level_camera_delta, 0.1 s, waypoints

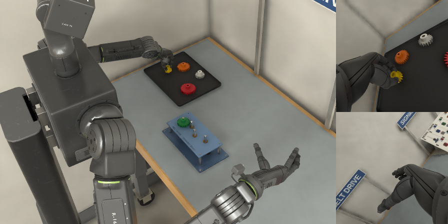R 205 891 751, 20 -1 98, 98 7 -20, 81, tips 13 -10 103, 18 89 104, 3 89 105, -11 90 102, -24 88 86. L -95 1235 1536, 2 100 4, -54 5 -84, 12, tips 12 -27 104, 20 -51 105, 5 -51 104, -8 -33 51, -17 -33 46. Base. Camera 1275, -5 70 71, 100 8 0

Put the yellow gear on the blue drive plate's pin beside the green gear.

R500500499500500500500 L517450427500518500488t501492498i499506498m501503499r500500498l500500498 B501500500
